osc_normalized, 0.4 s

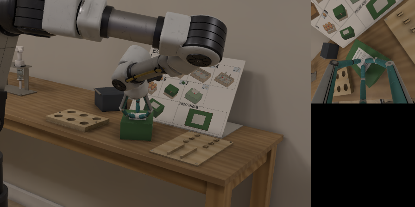R 527 -189 80, 58 29 -76, -68 -34 -65, 15, tips 0 -14 199, 12 7 199, -12 6 199. Base. Camera -795 -968 553, 85 45 -27, 48 -87 5

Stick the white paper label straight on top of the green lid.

[-0.004, 0.000, 0.001, 0.000, 0.000, 0.000, 0.79, 0.000, 0.000, 0.000, 0.000, 0.000, 0.000, 0.000, 0.000, 0.000, 0.000, 0.000, 0.000]
